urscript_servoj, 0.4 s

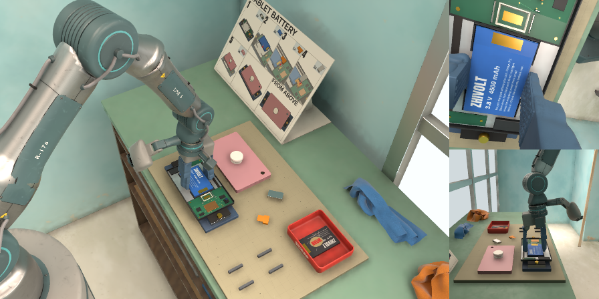R joints 4 49 104 5 34 -75, 536 -27 854, -13 5 -99, -91 39 14, 56. Torso joints 255. Base. Camera -26 -591 1885, 52 40 -75, 61 -80 -1
servoj([0.0755, 0.8540, 1.8202, 0.0804, 0.5966, -1.3136])
rq_move(97)
set_torso([0.255])
set_base([0.000, 0.000, 0.0000])

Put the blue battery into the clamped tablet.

servoj([0.0723, 0.8584, 1.8146, 0.0700, 0.6047, -1.3008])
rq_move(53)
set_base([0.000, 0.000, -0.0001])
